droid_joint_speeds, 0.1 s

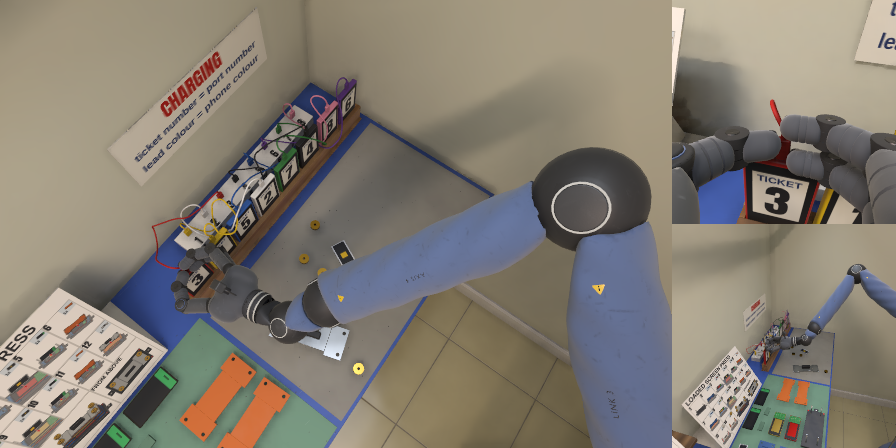R joints -1 117 -41 113 12 -48 -148, 682 -896 1006, 76 -60 -25, -61 -79 3, 1, tips 0 -14 158, 15 6 160, -15 13 160. Torso joints 595. Base. Camera 427 -610 1880, -8 -35 -94, -98 19 1

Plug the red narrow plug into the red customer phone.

[0.02, 0.03, -0.03, 0.04, 0.02, -0.02, 0.00, 0.88, 0.000, -0.031, 0.006, 0.000, 0.042, 0.005, 0.000, 0.026, 0.007, 0.002, 0.000, 0.000, 0.00]
